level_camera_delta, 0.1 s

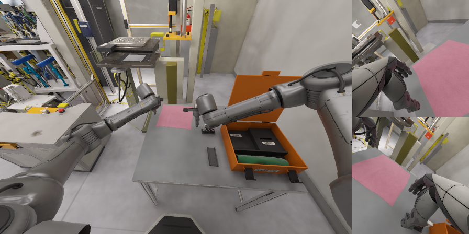R 124 517 505, 1 100 0, 9 0 100, 77, tips 11 4 134, 25 98 136, 6 98 135, -11 99 132. L -134 543 641, 0 100 2, -12 2 -99, 77, tips 11 -4 134, 25 -97 136, 7 -98 135, -11 -98 131. Base. Camera 1450, 0 70 71, 100 0 0

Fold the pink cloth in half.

R489512551502502500501t500500500i500501500m500499500r500500500 L517508509500500500501t500500500i500500500m500500500r500501500 B500500500
